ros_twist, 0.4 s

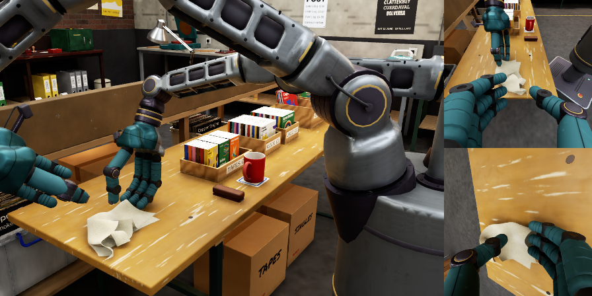R 429 689 50, -32 34 -88, 62 -62 -47, 52, tips 0 -41 232, 37 38 234, 0 39 235, -37 39 235. L 171 799 202, 54 -54 -64, -71 -70 0, 56, tips 0 44 232, 37 -41 235, 0 -41 235, -37 -41 235. Camera -665 612 580, 92 -19 -33, -20 -98 1

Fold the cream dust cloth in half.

right_twist: {linear: {x: -0.004, y: -0.005, z: 0.001}, angular: {x: 0.00, y: 0.00, z: 0.00}}
right_gripper: {position: 0.053}
right_thumb: {thumb_x: 0.000, thumb_y: 0.000, thumb_z: 0.000}
right_index: {index_x: 0.000, index_y: 0.000, index_z: 0.000}
right_middle: {middle_x: 0.000, middle_y: 0.000, middle_z: 0.000}
right_ring: {ring_x: 0.000, ring_y: 0.000, ring_z: 0.000}
left_twist: {linear: {x: 0.001, y: 0.000, z: 0.000}, angular: {x: 0.00, y: 0.00, z: 0.00}}
left_gripper: {position: 0.056}
left_thumb: {thumb_x: 0.000, thumb_y: 0.000, thumb_z: 0.000}
left_index: {index_x: 0.000, index_y: 0.000, index_z: 0.000}
left_middle: {middle_x: 0.000, middle_y: 0.000, middle_z: 0.000}
left_ring: {ring_x: 0.000, ring_y: 0.000, ring_z: 0.000}
